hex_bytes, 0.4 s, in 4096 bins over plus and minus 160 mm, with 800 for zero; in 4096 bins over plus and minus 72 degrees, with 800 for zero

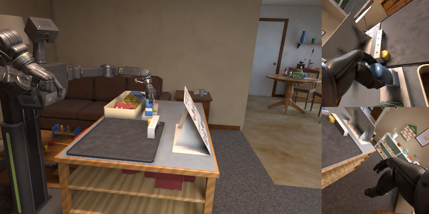R -376 188 729, 0 100 0, 98 0 18, 56, tips 13 5 105, 20 74 105, 5 74 105, -9 34 55, -18 33 50. L -67 385 1494, 1 100 -1, -44 1 90, 44, tips 12 -10 105, 20 -66 106, 5 -67 106, -9 -35 47, -18 -35 43. Base. Camera 521, 1 27 96, 100 -4 0

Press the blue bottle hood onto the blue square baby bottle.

8008008008008008004CD80080080080080080080080080080080080080080080080080080080080080046D80087A80080178980180078A80180180F82A800800800800800800
